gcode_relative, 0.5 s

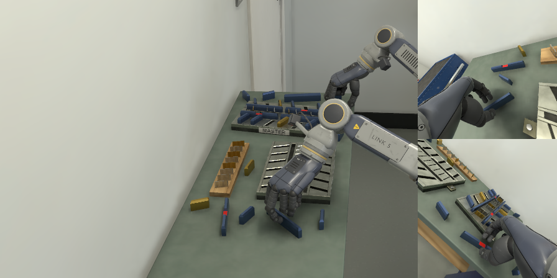R 374 -271 32, 8 1 -100, 98 18 8, 20, tips 15 30 124, 23 65 125, 6 64 125, -10 40 66, -21 39 60. L 464 299 34, 6 5 -100, -70 -71 -8, 20, tips 15 -30 124, 24 -64 126, 7 -64 125, -10 -40 66, -21 -39 60. Base. Camera 305 1344 759, 26 -85 -45, -97 -25 -8

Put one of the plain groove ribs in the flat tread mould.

T1 G91 G1 X-0.2 Y1.7 Z-8.9 A0.0 B0.0 C0.0 S14.5
T1 M100 (thumb) 0.0 5.3 -0.3
T1 M100 (index) 0.0 -4.1 0.2
T1 M100 (middle) 0.0 -3.1 -0.1
T2 G91 G1 X1.6 Y-1.8 Z-8.3 A0.0 B0.0 C0.0 S14.3
T2 M100 (thumb) -0.1 -4.3 -0.1
T2 M100 (index) -0.1 5.1 -1.2
T2 M100 (middle) -0.3 4.0 -0.3
